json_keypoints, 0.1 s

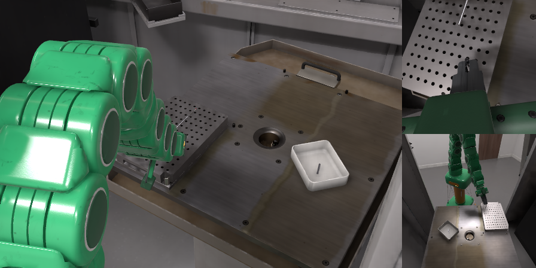R 425 550 92, 39 58 -71, 83 -56 -1, 4. Camera 144 -236 882, 31 67 -67, 90 -43 -2
{"arm": {"points": [378.4, 479.7, 177.2, 415.0, 556.4, 91.6, 434.5, 543.2, 91.4]}}

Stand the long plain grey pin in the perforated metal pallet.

{"arm": {"points": [374.2, 473.3, 168.9, 414.3, 552.5, 87.5, 431.2, 541.1, 87.3]}}
